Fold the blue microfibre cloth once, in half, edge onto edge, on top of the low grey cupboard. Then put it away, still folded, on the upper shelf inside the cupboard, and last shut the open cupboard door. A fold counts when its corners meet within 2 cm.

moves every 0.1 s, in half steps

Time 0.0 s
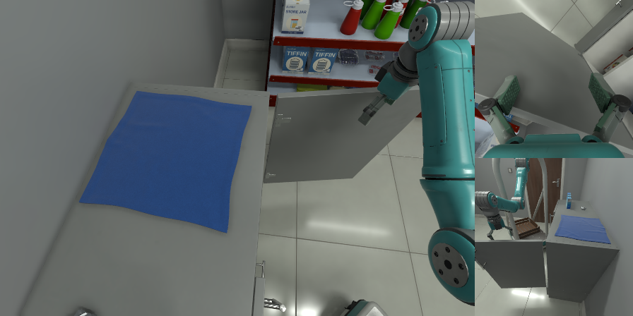C563 R585625347500600500421500439096

R500496498
R491492495506510503500
R475484490513524506500
R458478486517540511500
R442472481520552515500
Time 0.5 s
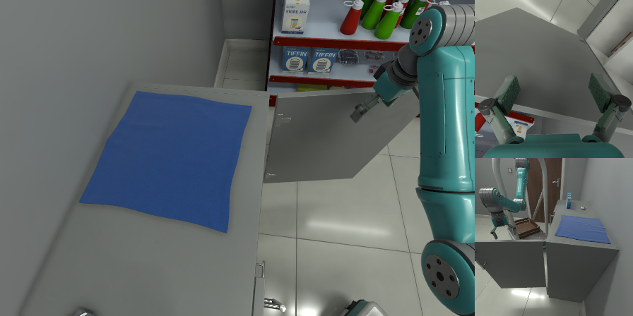C563 R579622345495599510409500459096

R429466475519556521500
R423462473516558527500
R417458472510556532500
R414454469505554537491
R406450468498554540500
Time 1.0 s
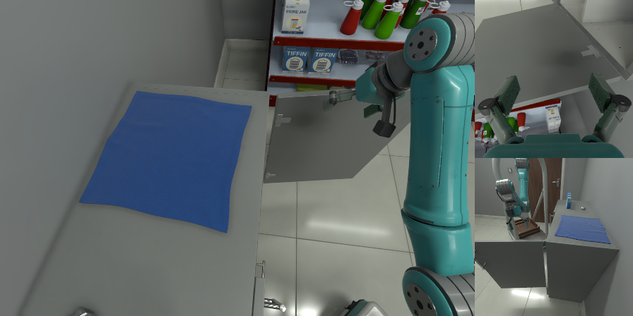C563 R556611338479594527404476510096

R402446465492552543475
R398446465484548542500
R398446467478542541469
R395444469474540543500
R391442468468540542478
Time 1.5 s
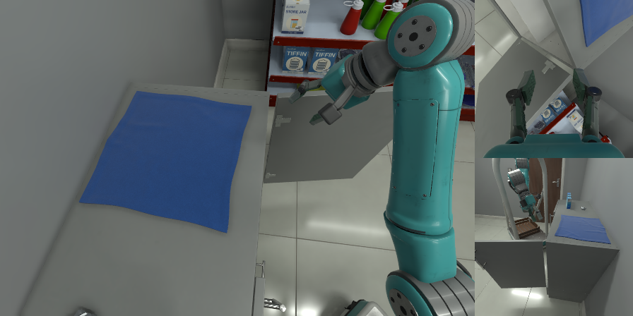C563 R528597329456586525433450555053

R388440467462538539500
R388440465458536538488
R392442466456536536500
R397444469455534534500
R399442469455534532500
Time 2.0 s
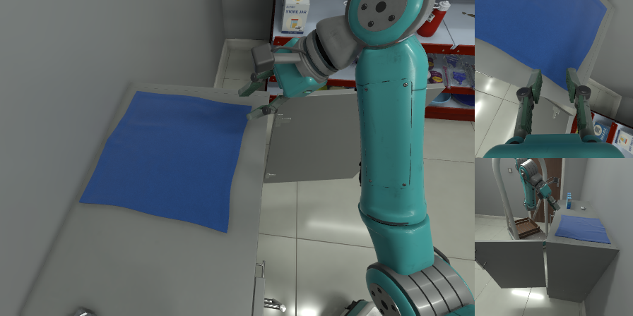C563 R499582320436576511473464589035

R400444467453536532500
R402444465451536531500
R410448465451536531500
R437462475462528523500
R471480488
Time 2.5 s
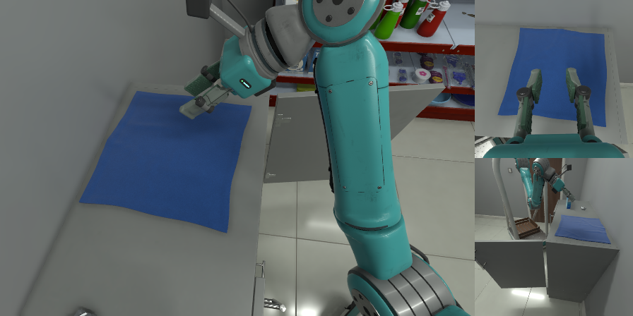C563 R477570313422562505507500600035

hold
R500496500500500502500
hold
R502498498
hold
R493504495
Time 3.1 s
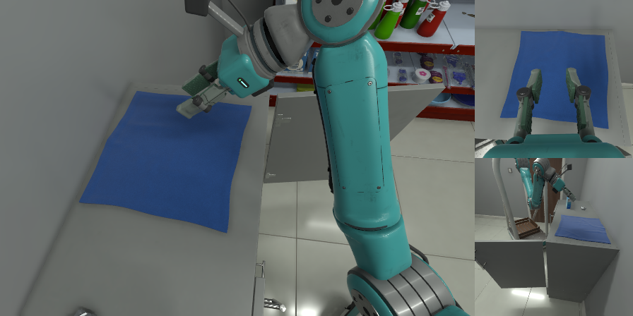C563 R477570313421561505507500600035

R457524480501502496500
R422544464499504492500
R407552458499506490500
R405552458499506490500
R405552458499506492500
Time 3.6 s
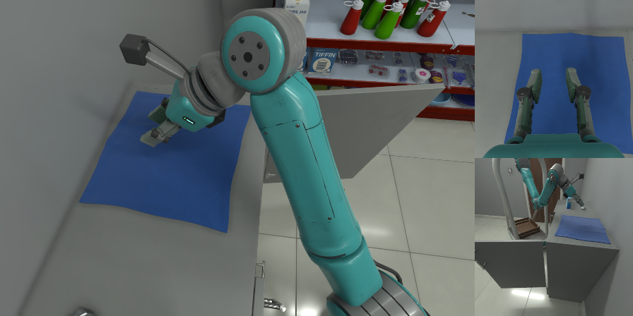C563 R457581305426567507510500599035

R407552458499506492500
R407552458499506492500
R407552458499506492500
R407552458499506492500
R407552460501506490500
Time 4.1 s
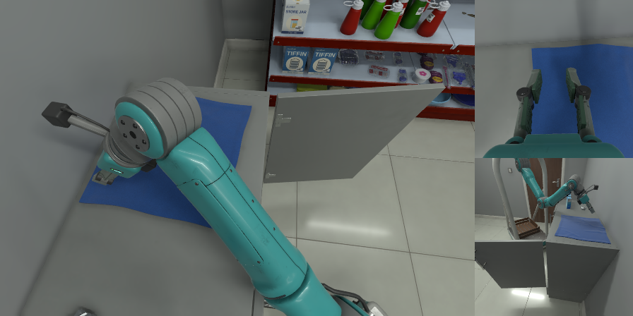C563 R431596294432573510515501599035

R407552460501506490500
R417546462499506492500
R453526477
R487504492
hold
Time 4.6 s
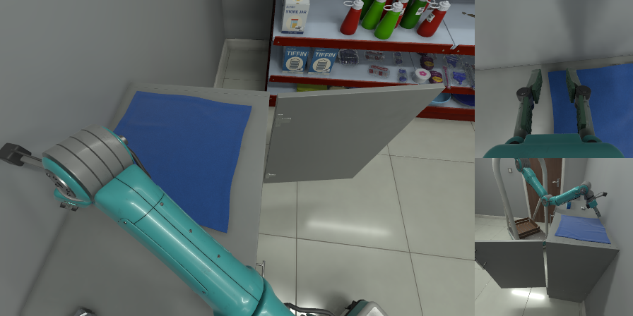C563 R414606287437577512519500598035

R502496500
R502500502
R503514507
R504530513
R504538515
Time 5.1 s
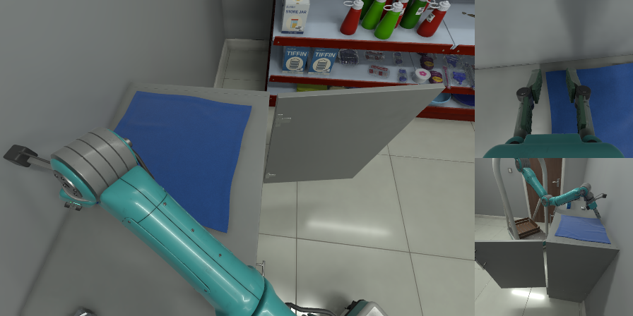C563 R414610288437577512519500598035

R502534512
R503518507
hold
R502514500
hold
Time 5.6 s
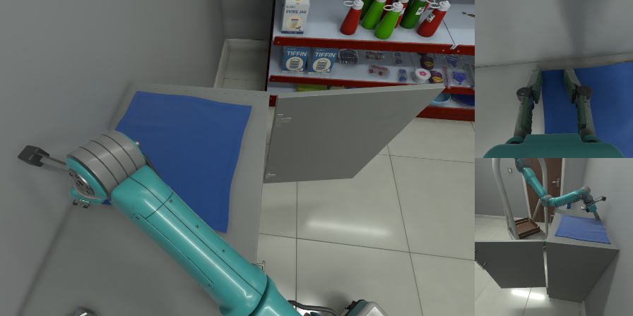C563 R414613290436576512519500598035

R502512500500500498490
R504508503
R505504507500500498490
R505504509
R505504509500502498490
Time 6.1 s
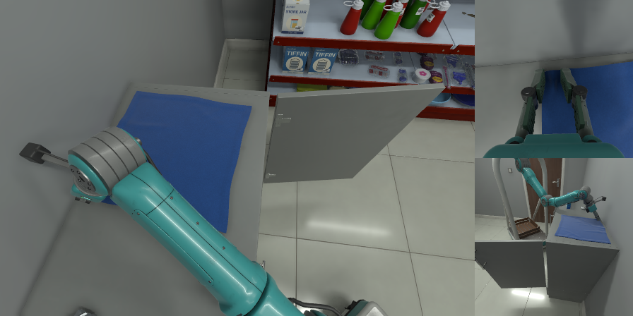C563 R415613291436576512519500598025

R505504509500502498490
R505504509500500500490
R503506507500500500491
R503504507498500498493
hold
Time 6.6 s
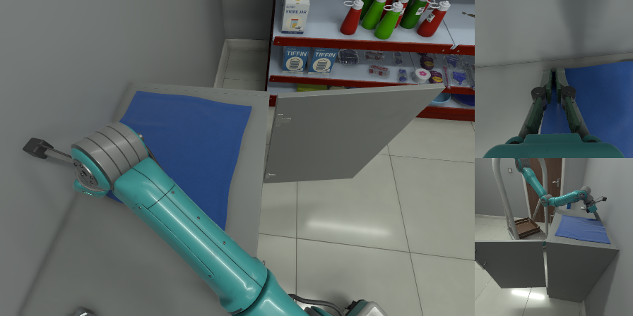C563 R415613294437576512519500598005

R504502501
hold
R506494499500500500500
R525464494500500500490
R544436490
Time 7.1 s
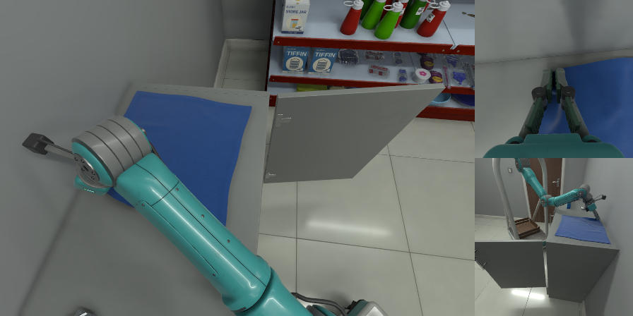C563 R419608293437576513519500598004

R555424486
R557426484500500500500
R563434483501500506500
R570444480502500514500
R576454477503498519500
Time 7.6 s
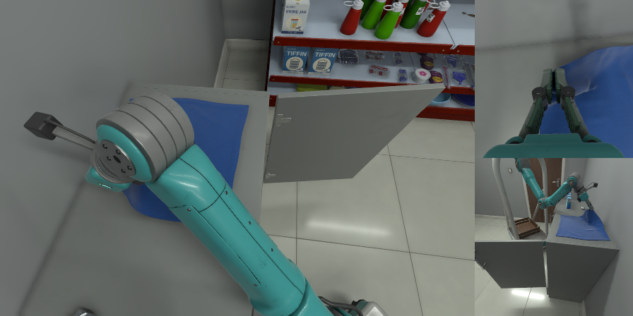C563 R435591289431571514520499598003

R578464475503498521500
R577478473503500521500
R577492473501500518500
R575508471502498514500
R573524468503498510500
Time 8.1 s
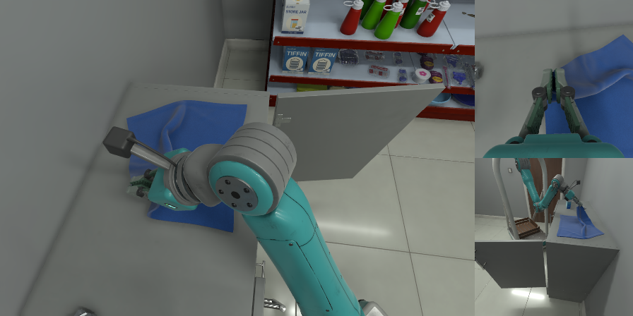C563 R456589281421559516519499598003

R571536468501500508500
R569544468501500508500
R567548467501500508500
R559544472501500508500
R535524483
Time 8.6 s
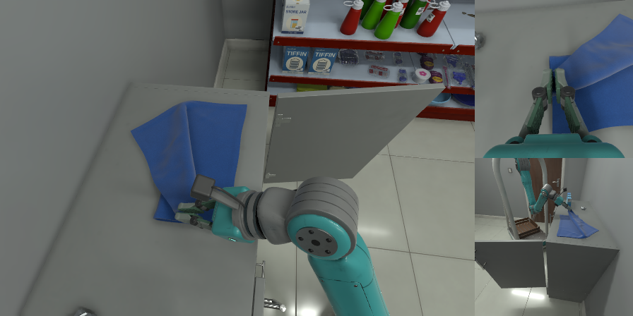C563 R473601274417553517519500598003

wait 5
R502496498
hold
R502496498
hold
hold
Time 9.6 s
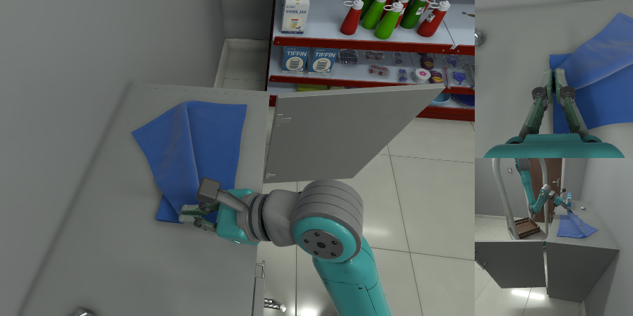C563 R473601274417553516519500598003

R524504501501498510500
R546512505503496519500
R551518508503496519500
R546522507504496515500
R538528505503498510500
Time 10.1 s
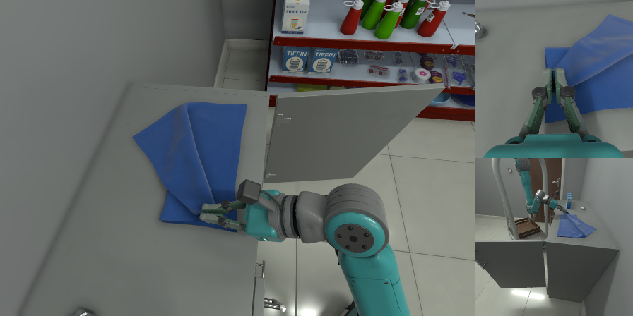C563 R483605275411542515516500599003

R528532504499500504515
R514520498500500500508
R505506495500500500520
R501498492
R501496492500500500532
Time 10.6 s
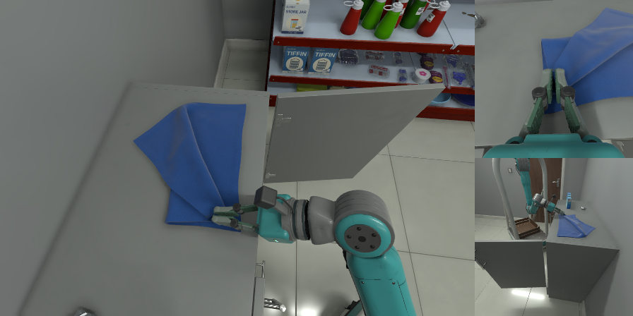C563 R486610275410540515516500599003

R499498492
R499492492500500498500
R499460494499498490500
R497430504496494483500
R484434528496496483500
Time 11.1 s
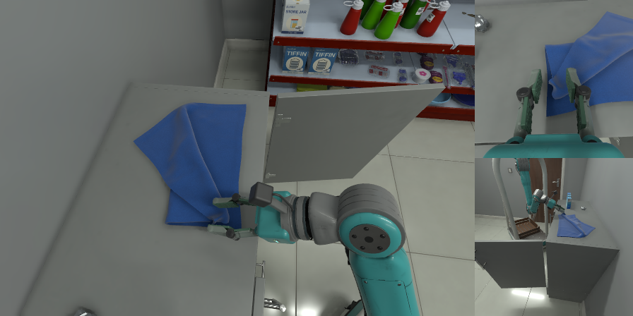C563 R486603274412546513514500599036

R466452552498498486500
R451468574498502488500
R445476587497504490500
R440478592499504490500
R440480592499504490500
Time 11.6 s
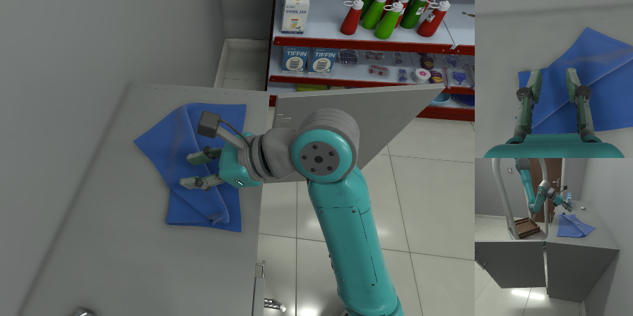C563 R472594295418557512515500599036

R440480592499506492500
R440480594499506492500
R440480594499506490500
R445480587501504490500
R468488552
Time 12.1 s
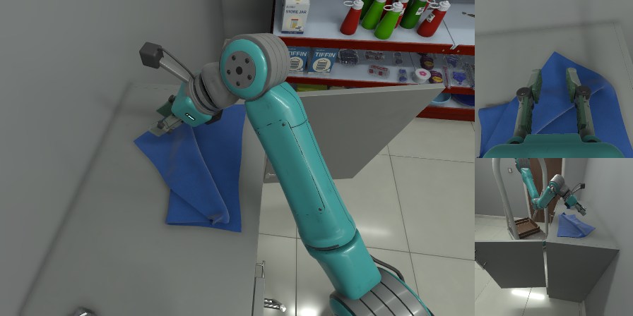C563 R456589320424564514518501598036

R491494517
hold
R502500498500502500500
hold
hold
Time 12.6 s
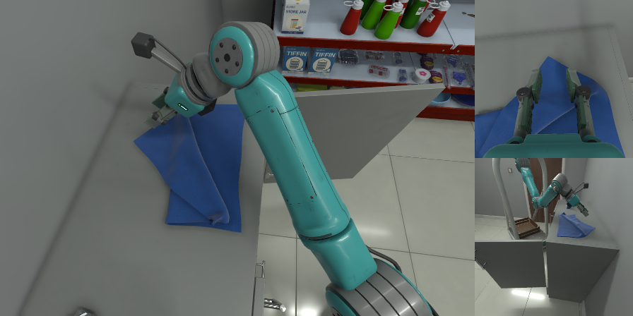C563 R455589322425564515520500598036

R476526499500490500500
R449554501500480500500
R441564500502476500500
R446558498502478502500
R458554498500484502500
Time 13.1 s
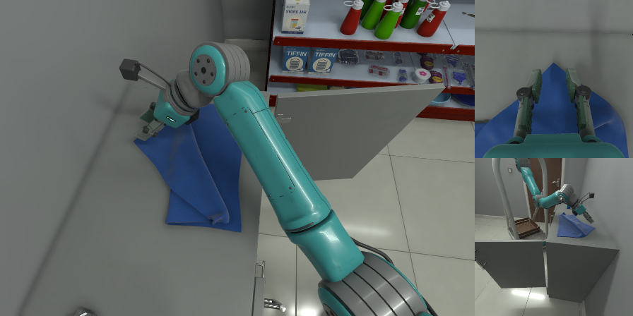C563 R443602322423564503503500600036

R470548500500490500500
R482544499
R490536499502498500491
R498520498
R502504498500500500490
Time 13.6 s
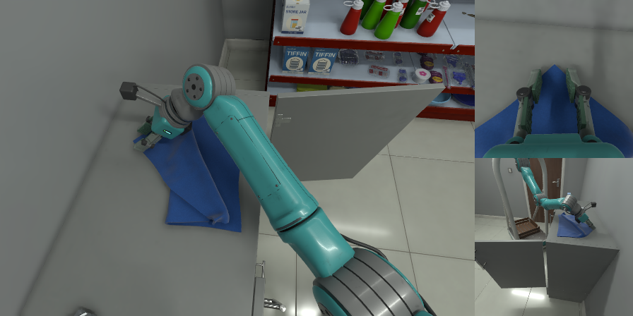C563 R438613323423564499498500600035

hold
R505504497500500500490
R505504497500500500490
R504502499500500498491
R506502499500500498492
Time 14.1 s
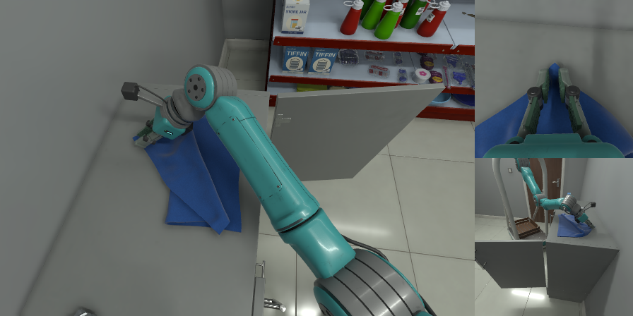C563 R438613323423564499498500600009

R507502497500500500495
hold
R502500498
hold
R504494499
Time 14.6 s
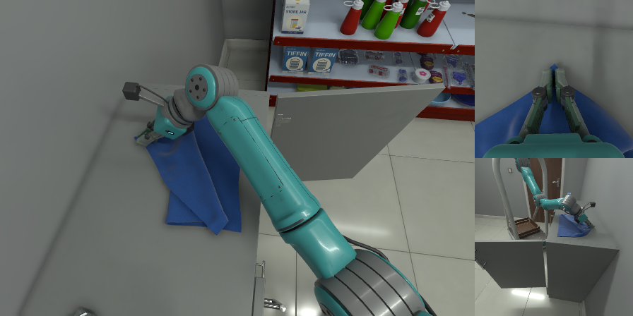C563 R439613322423564499498500600004

R522468501500502498490
R540442506
R549432509
R553436510
R561444513
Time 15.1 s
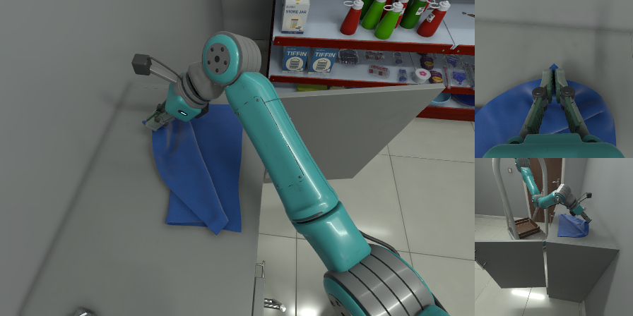C563 R450599325424564500499499600003

R568456516
R570468518
R572480521
R571492523499502504500
R569504524499506508500
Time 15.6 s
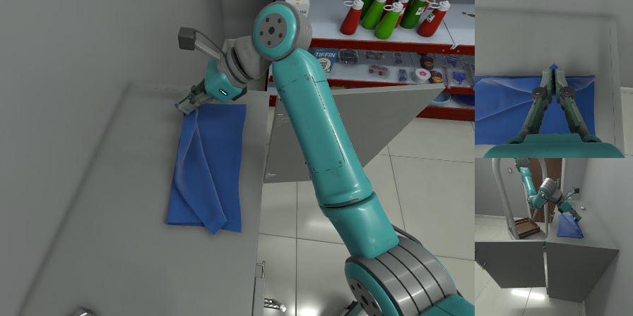C563 R470593331422563501501500600003

R567518526500512512500
R567530526502514514500
R565536526502514514500
R559534525500512512500
R534520513501508508500
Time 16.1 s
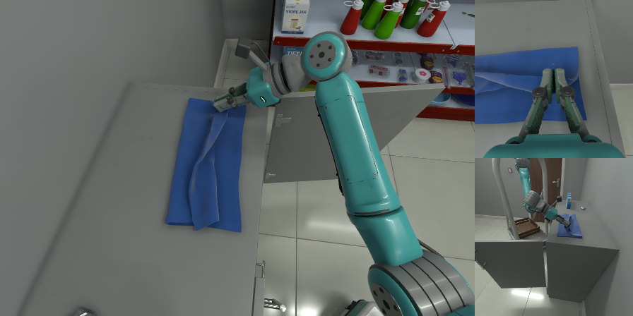C563 R486602338416553510512500599003

R512506504
R500498498
hold
R500496498
hold
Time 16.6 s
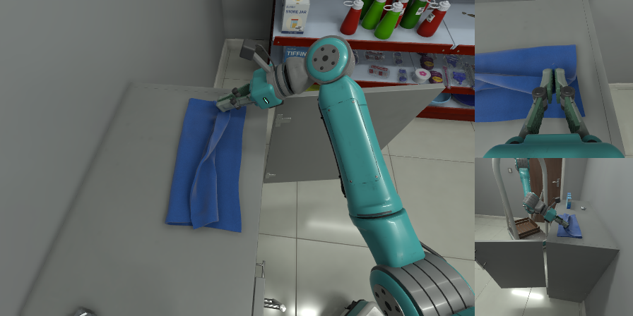C563 R487602338416553511512500599003

hold
R498496498
hold
hold
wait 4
R506512511501504506500
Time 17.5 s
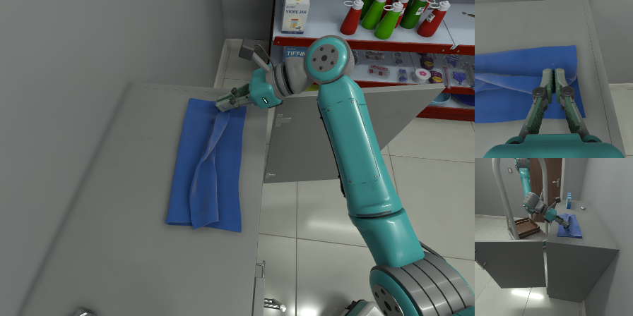C563 R486602338416552511513500599003

R511528524502506512500
R514534530502506514500
R514530528502504512514
R510518516501502508510
R506504503502502502523
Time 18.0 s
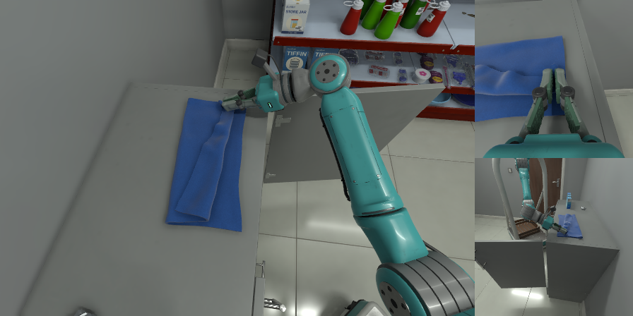C563 R489610345411544514515500599004

R504496499
R504496499500502500532
R504498499
R503494496500500498530
R491470491497498481500
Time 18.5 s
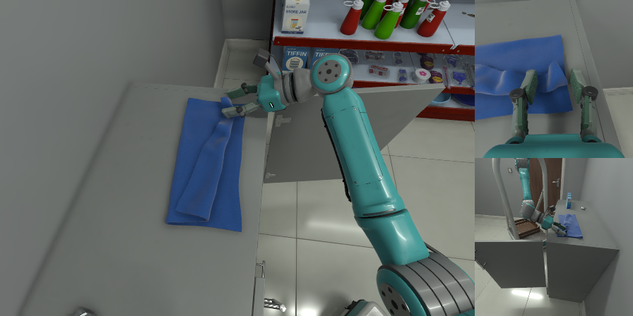C563 R490609345412546514516500599055

R478450485495498465522
R461454474494496455500
R450478466495492453522
R441496459495490453500
R440506457494490455518
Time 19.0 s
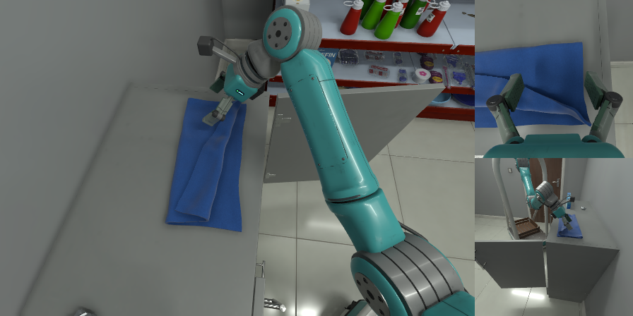C563 R477603337438578507510499600088

R445514460496490457500
R458520468497492463500
R477534480498496473500
R495544491498498484500
R523534495
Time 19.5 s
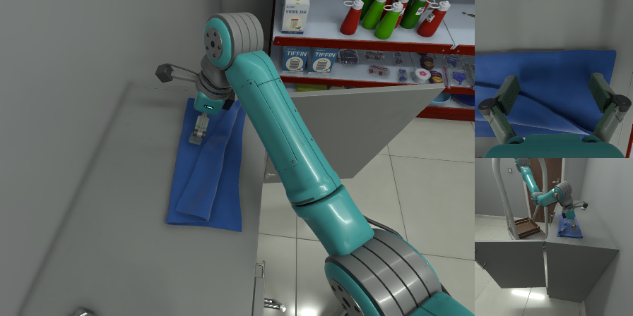C563 R470612331459591502505500600096

R545516496500500498500
R557504496
R561500495
R563498495
R563498497
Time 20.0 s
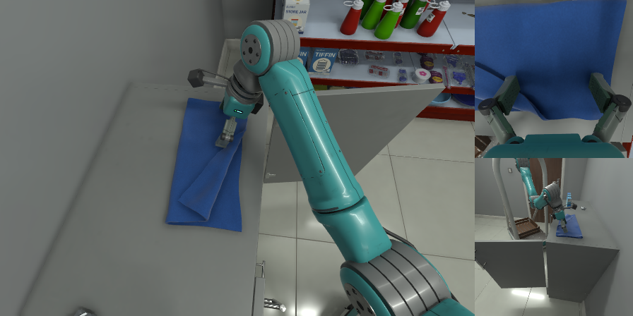C563 R484614330459591502505500600096

R561492495499500504500
R561486495501500508500
R551468495501500518500
R533450493500500530488
R505438477501500533500
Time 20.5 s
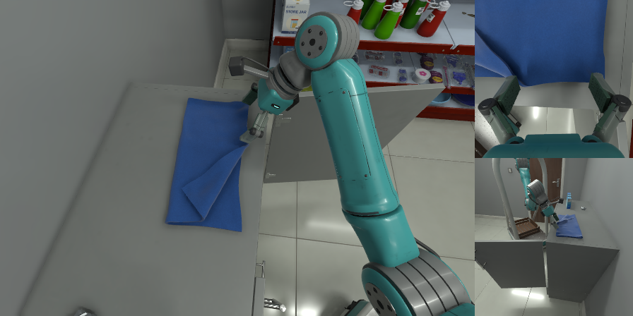C563 R499606329444583503506500600096

R478432456502498531470
R459432437500498528500
R450438424500500524460
R447440420500500524466
R450442424501498522500
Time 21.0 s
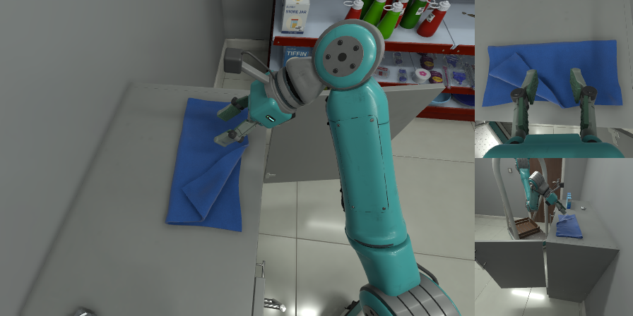C563 R487589311426567505506499600048

R469462451500498514500
hold
hold
hold
R477518478499500492515
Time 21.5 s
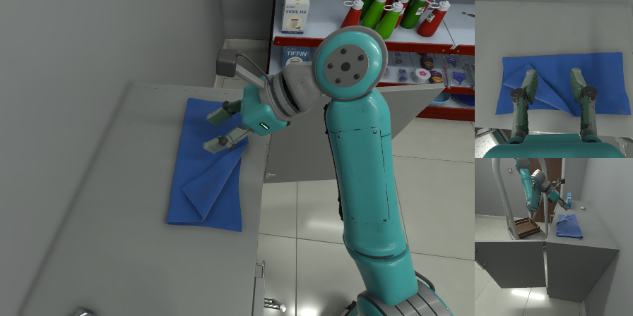C563 R484586307424565504505499600048

R455540459498500484529
R446550452499500482500
R448548454499500482540
R450546456499500480540
R452548457499500480540
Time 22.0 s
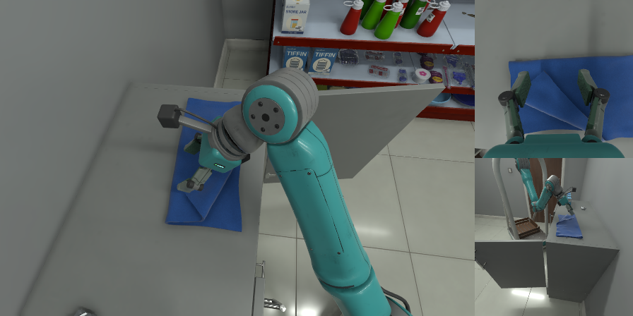C563 R469600295437578503505500600078

R464552467500500484528
R481554479500500486500
R503546490499500490500
R523534495501500492500
R543520496
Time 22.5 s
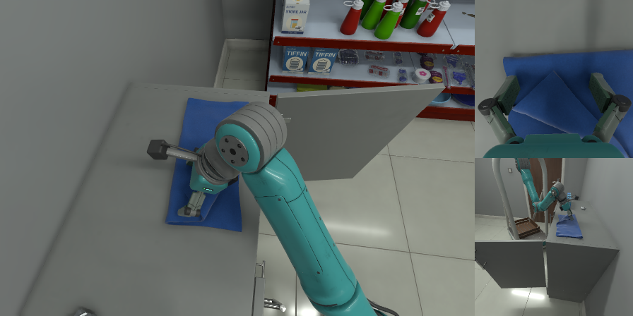C563 R469613291446584503505500600096

R557506496
R565498495
R567498496
R567498496
R567496496498500502500
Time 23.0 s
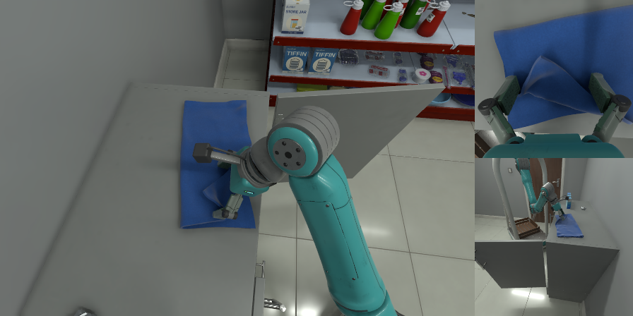C563 R486613290445584503505499600096

R565486495499500508500
R557474496501500518495
R534448503502500529500
R508428513501500533473
R480422538500500526500
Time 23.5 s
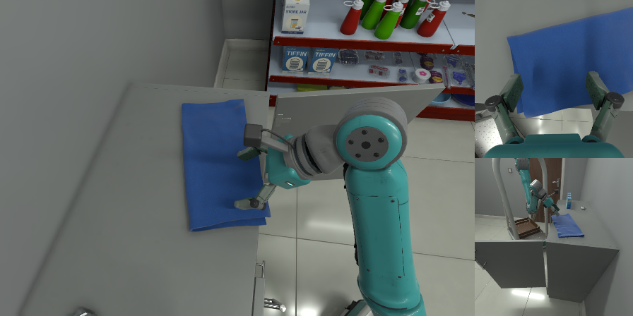C563 R495601292429570504505500600080

R457424560500500516460
R447426571501500510475
R448430567501500508500
R468456542
R490482513
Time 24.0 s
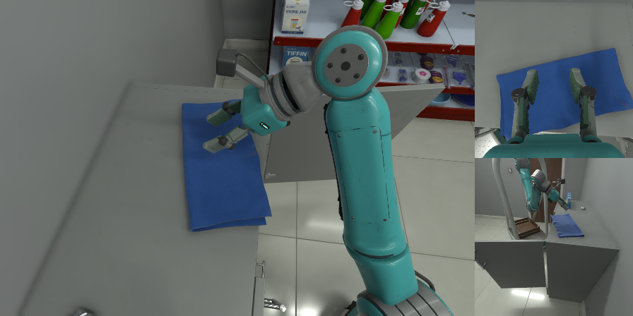C563 R484586307424564503505500600046

hold
hold
hold
hold
R516516470500496500496
R533534442500492500492
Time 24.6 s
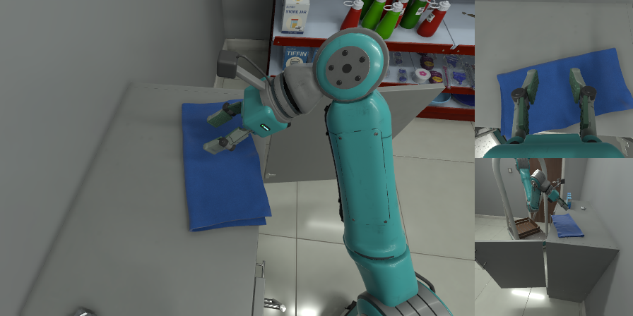C563 R485587305424564503504500600046

R540540431500490500500
R540538431500490500489
R540540431500490500500
R540540431500490500490
R538538433500490500500
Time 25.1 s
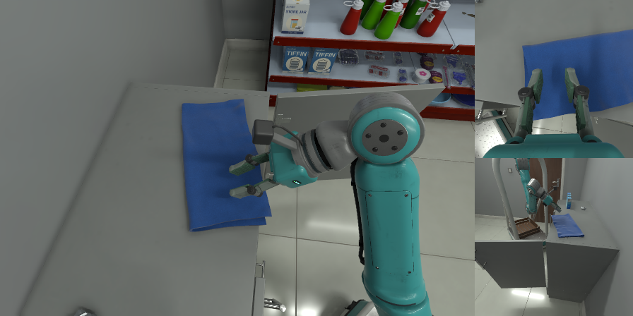C563 R496599286423564497496499600030

R535536438500490500500
R527536455
R516536474498496500500
R508536489
R505532497500500500492
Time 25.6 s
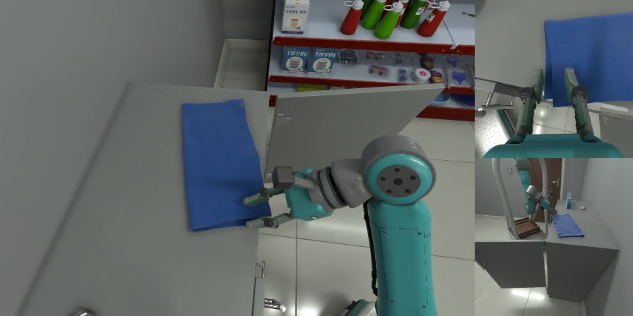C563 R502608276424564493491500600030

R502518500
R499506504500500500484
R499498506
R501498506500500500490
R501498504500500500493
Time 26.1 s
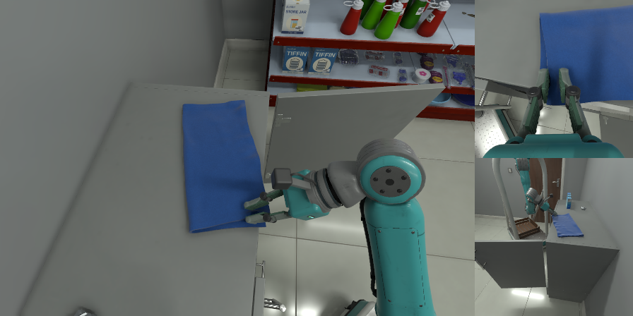C563 R502612278423564493491500600014

R499498504500500500493
R499498506500500500493
R501498506
R502496502
hold
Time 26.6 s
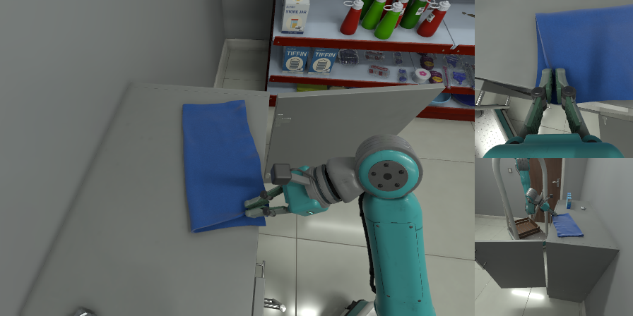C563 R502612279423564493491500600005

R500494498500500498495
R498490498
R491470495
R483450491
R480452487
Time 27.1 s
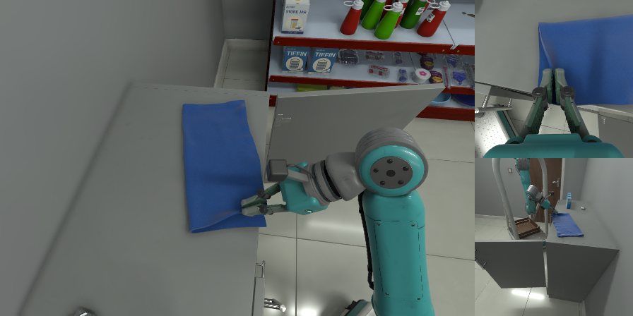C563 R500606278424565493491500600003

R480468485
R482500483
R486526484500500502500
R494540489
R501540494502500500514
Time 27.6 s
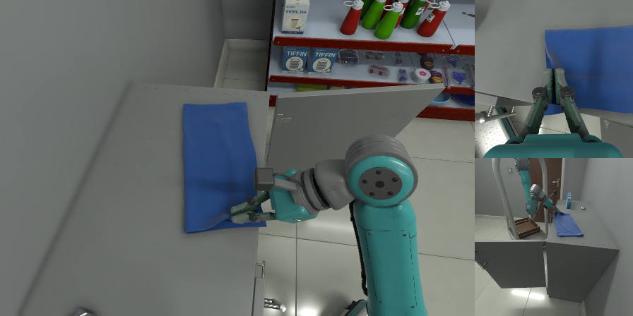C563 R495608275424564492490500600003

R503524494502500500508
R503506490500500500519
R504498488
R502496488500500500526
R502498488
